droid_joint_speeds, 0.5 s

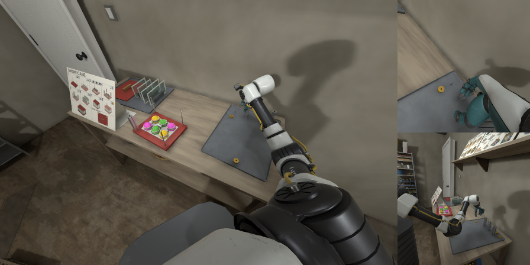R joints 25 47 87 27 -80 31, 507 -569 149, 0 1 -100, 82 -57 0, 42, tips 15 19 124, 24 76 126, 6 76 125, -10 41 65, -22 39 59. Torso joints 359. Base. Camera 74 -46 637, 58 -30 -76, -45 -89 1

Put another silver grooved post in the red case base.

[-0.01, 0.01, 0.00, 0.01, 0.00, 0.00, 0.56, 0.000, 0.000, 0.000, 0.000, 0.000, 0.000, 0.000, 0.000, 0.000, 0.000, 0.000, 0.000, 0.000, 0.000, 0.000, 0.000, -0.026, -0.028, -0.070]
